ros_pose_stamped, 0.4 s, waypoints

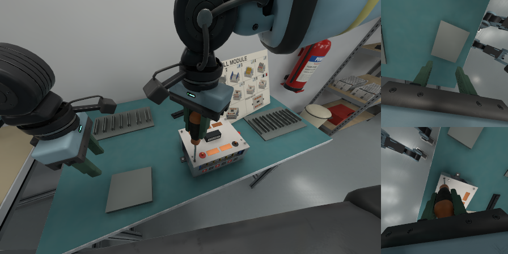R 385 -56 250, -2 3 -100, 71 70 1, 29. L 371 194 193, -1 0 -100, -98 -21 1, 52. Base. Head -9 47. Camera 185 -12 478, 67 -10 -73, -15 -99 0
right_pose: {position: {x: 0.3853, y: -0.0560, z: 0.2496}, orientation: {x: -0.385, y: -0.923, z: -0.009, w: 0.014}}
right_gripper: {position: 0.0289}
left_pose: {position: {x: 0.3710, y: 0.1945, z: 0.1928}, orientation: {x: 0.777, y: -0.629, z: -0.004, w: 0.002}}
left_gripper: {position: 0.0523}
base: {forward: 0.0000, left: 0.0000, turn_left: 0.000}
head: {pan: -0.151, tilt: 0.821}

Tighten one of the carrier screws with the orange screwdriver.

right_pose: {position: {x: 0.3853, y: -0.0560, z: 0.2536}, orientation: {x: -0.558, y: -0.830, z: -0.009, w: 0.010}}
right_gripper: {position: 0.0000}
left_pose: {position: {x: 0.3716, y: 0.1944, z: 0.1933}, orientation: {x: 0.777, y: -0.630, z: -0.004, w: 0.004}}
base: {forward: -0.0004, left: 0.0005, turn_left: 0.001}
head: {pan: -0.148, tilt: 0.821}
